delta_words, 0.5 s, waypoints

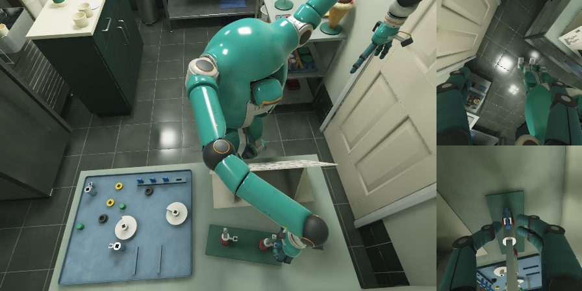R 177 812 100, -14 99 -2, -20 -5 -98, 24, tips 0 -21 145, 12 20 147, -12 20 146. L 539 579 701, 0 100 0, -83 0 -55, 126, tips 0 75 145, 12 -74 147, -12 -74 147. Base. Camera 939, -3 86 51, 100 3 0

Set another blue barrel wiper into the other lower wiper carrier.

R right 8 up 137 away 9 tipaway 1 ccw 11 open 1t500499500i500500500m500500500 B500500500
